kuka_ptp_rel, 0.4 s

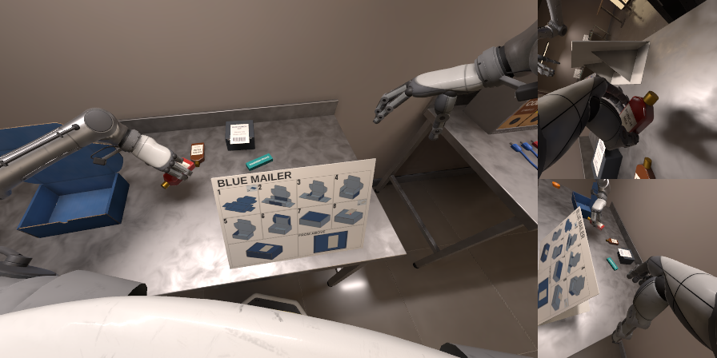R joints 49 71 -28 124 97 -73 -4, 556 -236 350, 0 0 -100, 42 91 0, 104, tips 9 -10 133, 25 113 135, 6 113 135, -11 113 131. L joints 9 73 -15 115 107 -65 -95, 498 378 128, 39 -14 -91, 34 94 0, 50, tips 13 -18 134, 26 -84 135, 7 -84 135, -11 -46 61. Torso joints 789. Base. Camera 127 13 677, 57 10 -81, 17 -99 0

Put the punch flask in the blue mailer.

R: PTP_REL {A1 -0.04, A2 -0.07, A3 -0.07, A4 -0.05, A5 -0.09, A6 0.03, A7 -0.04}
L: PTP_REL {A1 -15.37, A2 5.83, A3 11.19, A4 -3.10, A5 5.28, A6 6.52, A7 -2.75}
L: GRIP(34.9)
L: SET_thumb({thumb_x 0.0, thumb_y 1.4, thumb_z 0.5})
L: SET_index({index_x -0.2, index_y -1.2, index_z 0.1})
